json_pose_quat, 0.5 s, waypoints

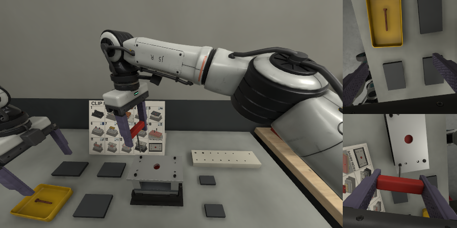R 461 114 264, 0 0 -100, -94 35 0, 75. L 395 397 177, 0 0 -100, 100 -4 0, 128. Base. Camera 160 -1 526, 86 -1 -51, -1 -100 0
{"right": {"position": [0.461, 0.114, 0.264], "rotation": [0.000, 0.569, -0.822, -0.002], "gripper": 0.075}, "left": {"position": [0.395, 0.397, 0.177], "rotation": [0.002, 0.721, 0.693, 0.001], "gripper": 0.128}, "base": [0.000, 0.000, 0.000]}

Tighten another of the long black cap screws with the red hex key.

{"right": {"position": [0.461, 0.115, 0.261], "rotation": [0.000, 0.585, -0.811, -0.002], "gripper": 0.065}}
